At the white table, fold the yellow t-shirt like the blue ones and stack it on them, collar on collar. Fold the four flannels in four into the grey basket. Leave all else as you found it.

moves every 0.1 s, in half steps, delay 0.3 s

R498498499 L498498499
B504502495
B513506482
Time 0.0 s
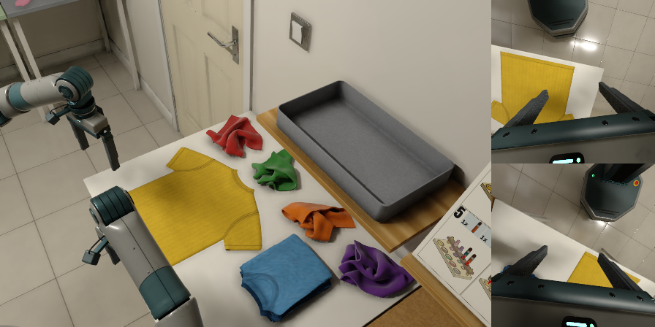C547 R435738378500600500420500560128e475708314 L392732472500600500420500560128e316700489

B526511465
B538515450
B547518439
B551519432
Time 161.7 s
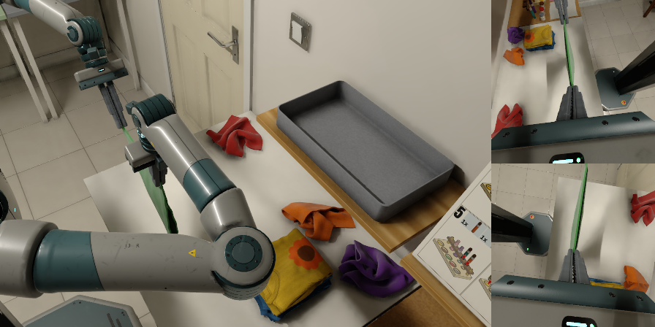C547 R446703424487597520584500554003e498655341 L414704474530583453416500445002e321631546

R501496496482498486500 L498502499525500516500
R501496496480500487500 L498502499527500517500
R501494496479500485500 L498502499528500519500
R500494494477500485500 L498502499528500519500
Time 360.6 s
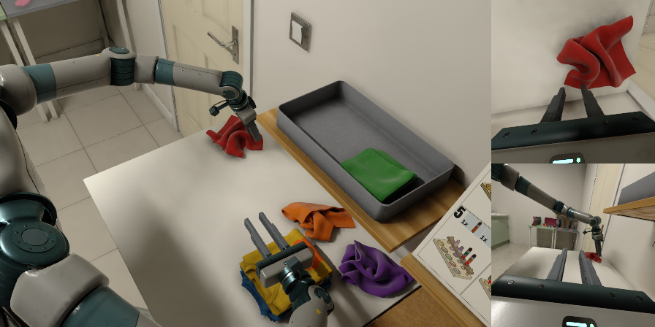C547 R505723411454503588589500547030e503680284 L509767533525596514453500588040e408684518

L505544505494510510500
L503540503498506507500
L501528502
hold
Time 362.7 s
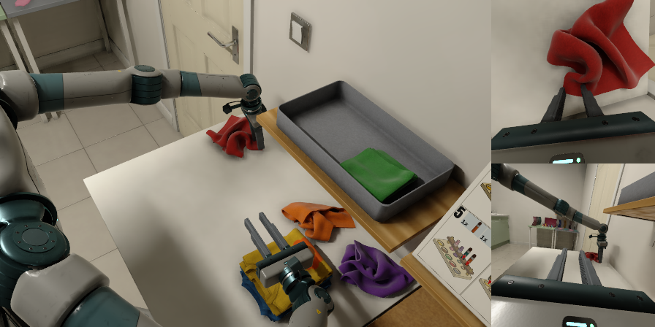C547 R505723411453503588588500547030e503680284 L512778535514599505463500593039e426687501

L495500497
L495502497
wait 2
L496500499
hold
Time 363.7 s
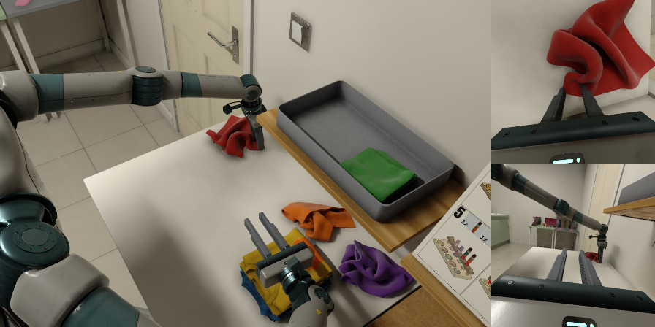C547 R505723411453503588589500547030e503680284 L512778535514599505463500593032e427687500

L493500498499500498495
L493502498
L494502500500500500494
hold
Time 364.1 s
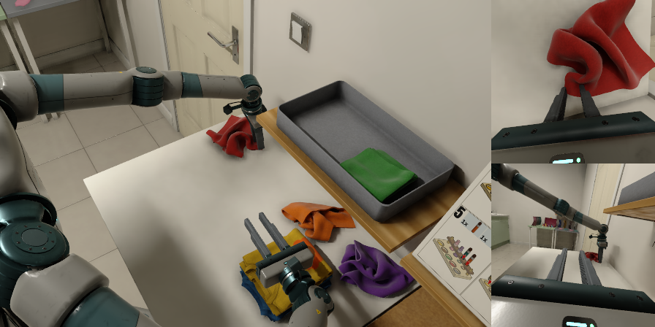C547 R505723411453503588589500547030e503680284 L512778535515599506463500593027e427687500

L493502498500500500494
hold
L494502500499500498495
hold
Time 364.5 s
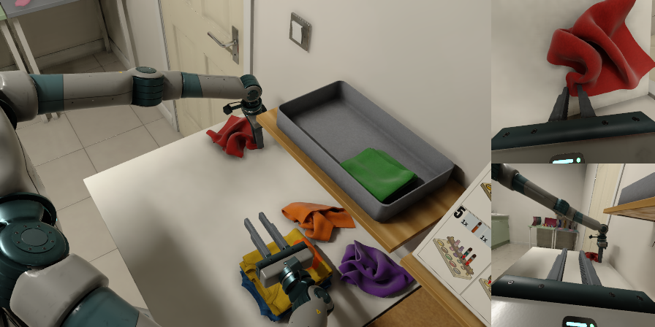C547 R505723411453503588589500547030e503680284 L512778535514599506463500593015e427687499

L494502500500500500496
hold
hold
hold
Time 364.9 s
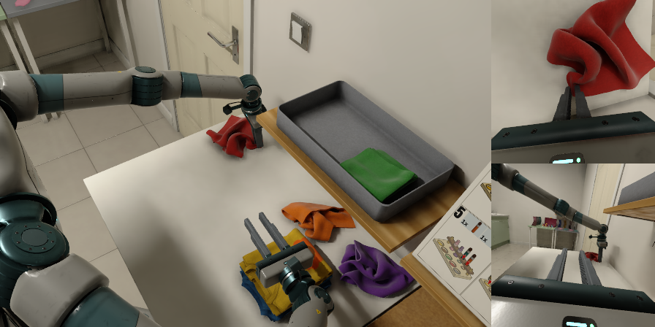C547 R505723411453503588589500547030e503680284 L512778535515599506463500593005e427687500

hold
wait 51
L491488498499498498500
L487476497499496498500
L482462496501494496500
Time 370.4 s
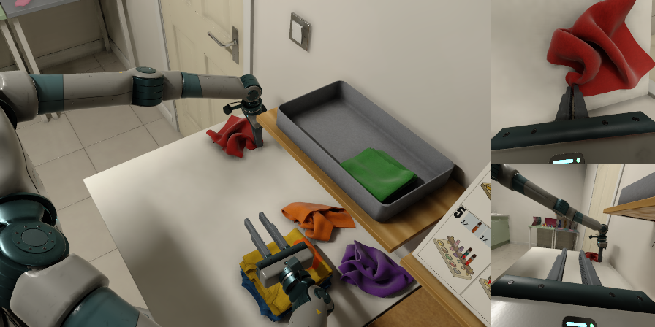C547 R505723411453503588589500547030e503680284 L512778535514599506463500593005e427687499

L480450495501494496500
L478440494503492495500
L476434494501490496500
L475432492501488496500
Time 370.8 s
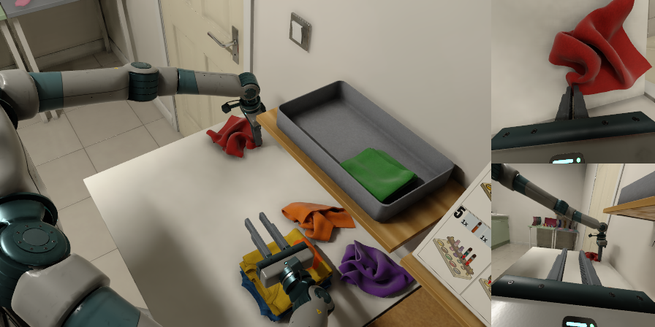C547 R505723412453503588589500547030e503680284 L511774535516598507460500592005e420686508

L471430493501486496500
L468430490501484496500
L466430488501482496500e463468539
L466432488501482498500
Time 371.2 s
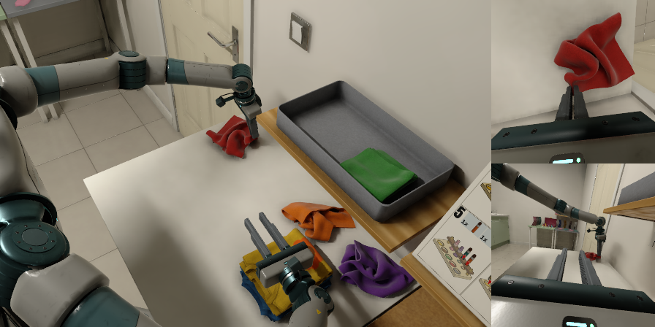C547 R505723411453503588589500547030e503680284 L507762533518598510454500589005e411683517

L468434488501484498500
L468440488499484498500
L468446488499486498500
L470452489499488498500
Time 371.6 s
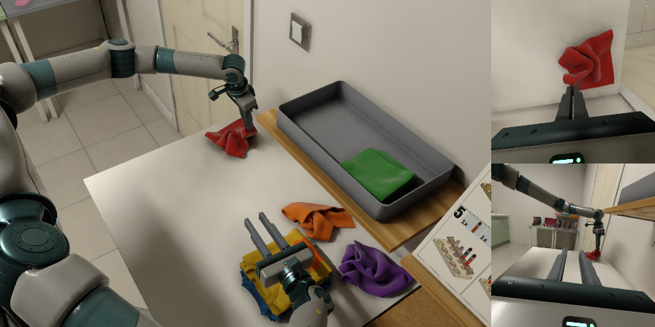C547 R505723411453503588588500547030e503680284 L502752532519597513446500584005e404677524

L475462492499490498500
L482474494
hold
hold
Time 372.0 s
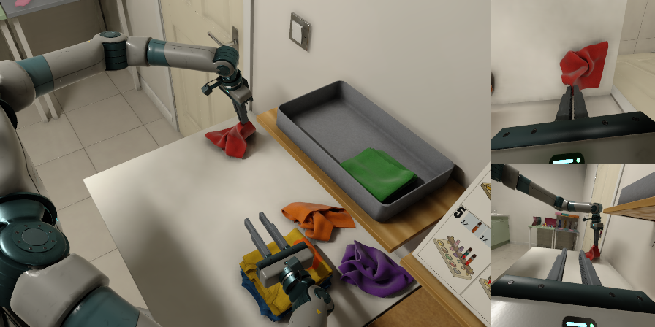C547 R505723411453503588588500547030e503680284 L497744530520597514440500580005e399675527

L498498499
hold
hold
hold
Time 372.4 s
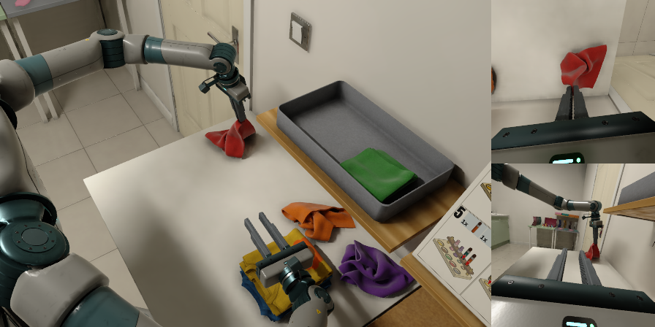C547 R505723411453503588589500547030e503680284 L496742530519597514439501579005e398674528

hold
L500500500
hold
L500500500
hold
L498498501
hold
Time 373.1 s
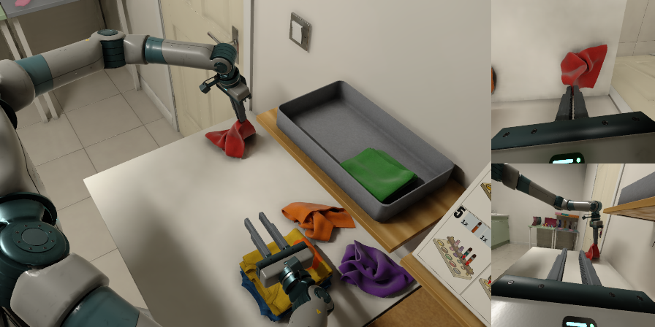C547 R505723411453503588589500547030e503680284 L497743530519597514439501579005e399674528

hold
L491482496500494500500
L485466492498486501500
L480450487499480502500
L476442481497478503500
L474436480497476503500
L473434476497474503500
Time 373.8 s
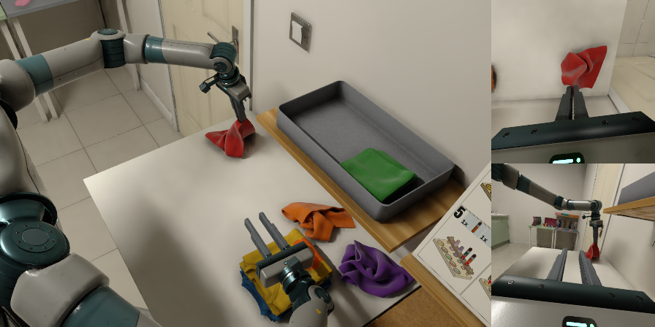C547 R505723411453503588588500547030e503680284 L495739529518597515434501575005e398673528

L470430473497470503500e505464505
L469426471495468503500
L468422467495466503500
L467422463493464504500
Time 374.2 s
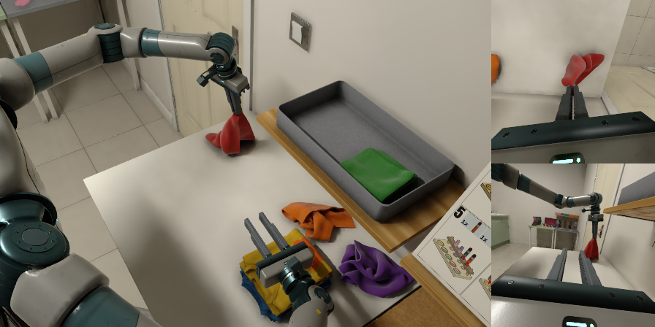C547 R505723411453503588588500547030e503680284 L491728525515598516424501565005e398668530

L466422459495464505500
L465424455495462505500
L467426453493462506500e515450496
L466428451493460504500e508428500
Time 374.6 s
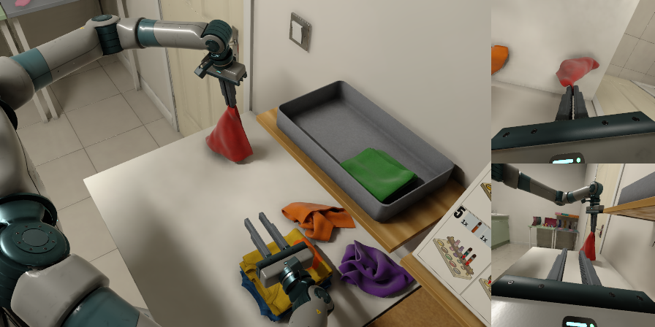C547 R505723411453503588588500547030e503680284 L486715519510598515412501548005e398662530

Re502500506 L468432449492460502500e504420501
L467434445492458500500e500420500
L470436442492458500500e507428494
L471438439492458500500e510438491
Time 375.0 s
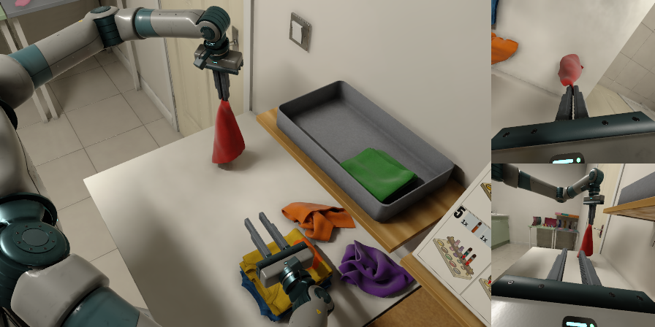C547 R505723411453503588588500547030e503680284 L482705512505599514405500530005e399652530

L476442434492460500500e510438489
L478444433492460500500e508444490
L479448431492462500500e513452486
L481452430492464500500e517466485
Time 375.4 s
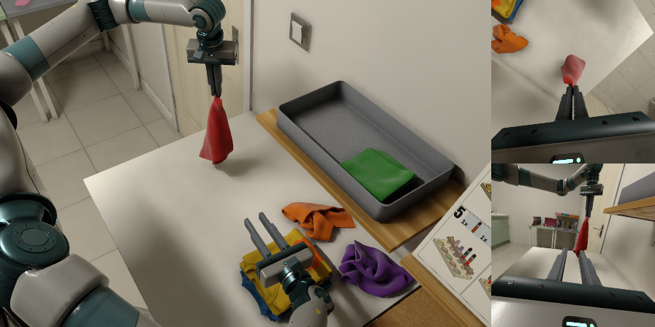C547 R505723411453503588588500547030e503680284 L478695503502599511400502506005e400641530

L484456432492466500500e514460484
L486458433492466500500e512450482
L487464435494468500500e512452482
L487468437494470500500
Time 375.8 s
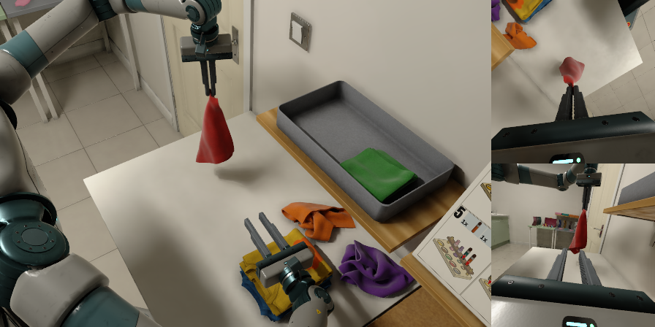C547 R505723411453503588588500547030e503680284 L474686490500600506402502482005e401633528

L488472441494472500500
L490476447494474500500
L491480451494478500500
L493484458496480499500
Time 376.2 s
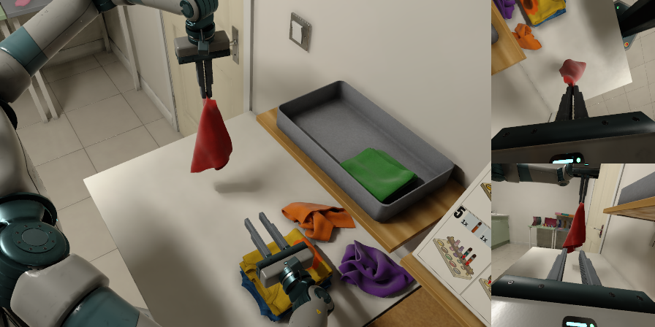C547 R505723411453503588589500547030e503680284 L473680479500600503407501465005e403626525

L494488471
hold
hold
hold
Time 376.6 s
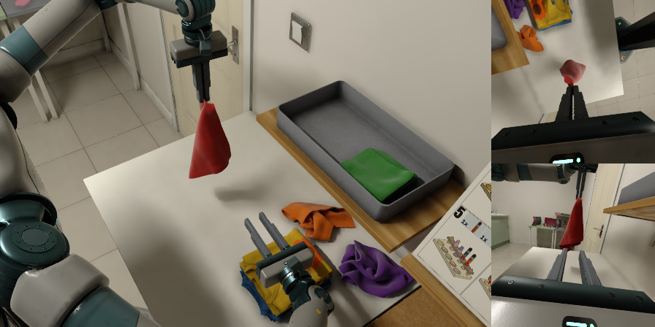C547 R505723411453503588588500547030e503680284 L472678472500600501411500454005e405623523

hold
hold
hold
B495503500
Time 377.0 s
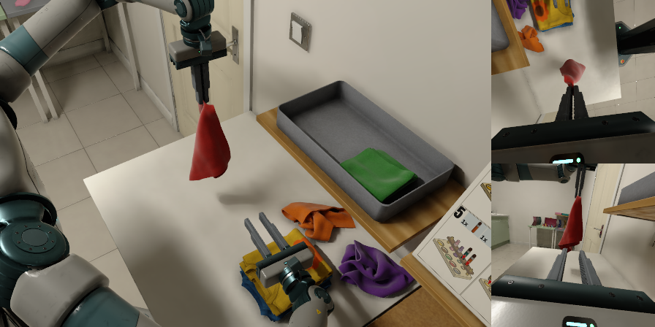C547 R505723411453503588589500547030e503680284 L472677471500600500412500453005e406623523

B484509500
B470517500
B458524501
B451529501
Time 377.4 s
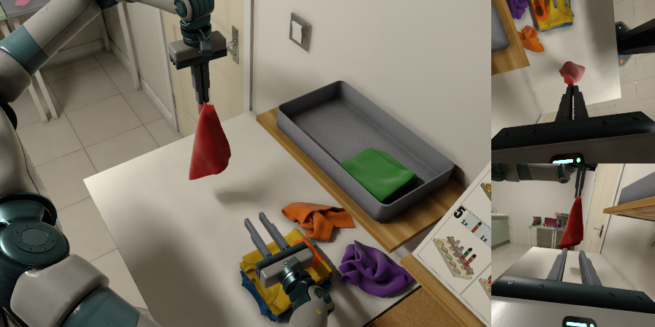C547 R504724411453503588588500547030e501680284 L471678471499600500412499453005e403623522

B449529501
B454526501
B463521501
B477514500
